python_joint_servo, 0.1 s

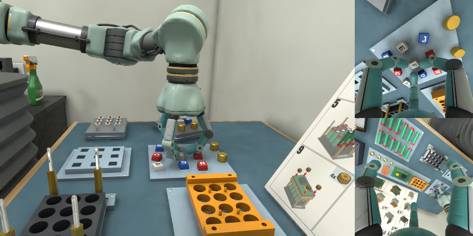R joints 121 53 -90 105 -119 141 92, 419 -293 1076, 0 0 -100, 0 100 0, 142, tips 0 -82 147, 71 41 147, -71 41 147. L joints 80 11 -79 81 -142 120 28, 533 7 818, 0 0 -100, 100 0 0, 25, tips 0 21 132, 18 -10 133, -18 -10 133. Torso joints 259. Camera 456 -429 1025, 15 95 -28, 99 -15 4
right.servo_j([2.119, 0.928, -1.563, 1.829, -2.072, 2.453, 1.601])
right.gripper.move(0.142)
right.move_thumb(0.000, -0.082, 0.147)
right.move_index(0.071, 0.041, 0.147)
right.move_middle(-0.071, 0.041, 0.147)
left.servo_j([1.399, 0.189, -1.381, 1.417, -2.476, 2.088, 0.484])
left.gripper.move(0.025)
left.move_thumb(0.000, 0.021, 0.132)
left.move_index(0.018, -0.010, 0.133)
left.move_middle(-0.018, -0.010, 0.133)
torso.move(0.259)

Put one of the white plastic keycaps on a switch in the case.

left.servo_j([1.395, 0.189, -1.382, 1.416, -2.478, 2.084, 0.485])
left.gripper.move(0.016)
left.move_thumb(0.000, 0.016, 0.132)
left.move_index(0.014, -0.008, 0.133)
left.move_middle(-0.013, -0.008, 0.133)
